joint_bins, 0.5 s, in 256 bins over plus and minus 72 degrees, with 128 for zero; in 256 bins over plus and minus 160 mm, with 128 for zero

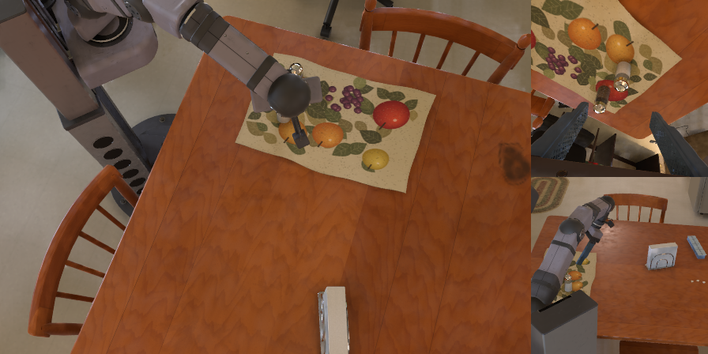R joints 65 48 53 22 100 42, 344 -369 194, 18 47 -87, -95 30 -3, 90. Torso joints 716. Camera 115 -861 1166, 11 33 -94, 90 -44 -5

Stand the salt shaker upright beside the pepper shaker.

done
